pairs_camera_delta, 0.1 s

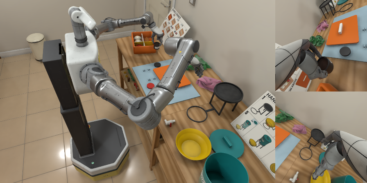R 260 -89 1027, -1 69 72, 96 -20 20, 104, tips 9 -10 133, 25 112 135, 7 113 135, -11 113 131. L 168 -412 1676, 0 69 72, -87 -35 34, 31, tips 13 -16 134, 16 -79 135, 7 -49 68, -12 -47 60. Base. Camera 1919, 0 -69 -72

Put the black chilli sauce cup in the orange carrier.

R: position x=+0 y=+0 z=+0 rotation rx=-0.1 ry=+0.1 rz=+0.0 | L: position x=-24 y=-36 z=+35 rotation rx=+0.2 ry=-0.1 rz=+0.4 grip=-15 thumb thumb_x=+0 thumb_y=-12 thumb_z=-2 index index_x=+1 index_y=+12 index_z=-2 middle middle_x=+0 middle_y=+1 middle_z=+1 ring ring_x=+0 ring_y=+1 ring_z=+0 | base forward=+0 left=+0 turn_left=+0.0
